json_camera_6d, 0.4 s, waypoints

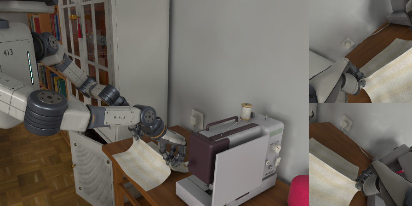R 55 192 840, 4 94 34, 85 -21 48, 0, tips 15 37 124, 22 49 125, 3 45 124, -12 47 122, -28 49 109. L -62 135 1010, 3 94 35, -84 21 -49, 0, tips 16 -35 123, 21 -47 125, 3 -43 123, -12 -47 122, -28 -49 109. Camera 512, 0 -95 -32
{"right": {"position": [0.055, 0.192, 0.840], "rotation": [-0.526, -0.270, 0.807, 0.850, -0.207, 0.485], "gripper": 0.000, "thumb": [0.015, 0.037, 0.124], "index": [0.022, 0.049, 0.125], "middle": [0.003, 0.045, 0.124], "ring": [-0.012, 0.047, 0.122], "little": [-0.028, 0.049, 0.109]}, "left": {"position": [-0.062, 0.135, 1.010], "rotation": [0.535, 0.278, -0.798, -0.845, 0.208, -0.493], "gripper": 0.000, "thumb": [0.016, -0.035, 0.123], "index": [0.021, -0.047, 0.125], "middle": [0.003, -0.043, 0.123], "ring": [-0.012, -0.047, 0.122], "little": [-0.028, -0.049, 0.109]}}

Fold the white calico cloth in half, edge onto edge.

{"right": {"position": [0.075, 0.127, 0.835], "rotation": [-0.526, -0.270, 0.806, 0.841, -0.306, 0.447], "gripper": 0.000, "thumb": [0.020, 0.072, 0.106], "index": [0.018, 0.029, 0.115], "middle": [0.005, 0.038, 0.120], "ring": [-0.012, 0.048, 0.122], "little": [-0.028, 0.049, 0.109]}, "left": {"position": [-0.042, 0.069, 1.008], "rotation": [0.535, 0.278, -0.798, -0.836, 0.308, -0.453], "gripper": 0.000, "thumb": [0.019, -0.065, 0.109], "index": [0.018, -0.029, 0.115], "middle": [0.005, -0.038, 0.120], "ring": [-0.012, -0.047, 0.122], "little": [-0.028, -0.049, 0.109]}}
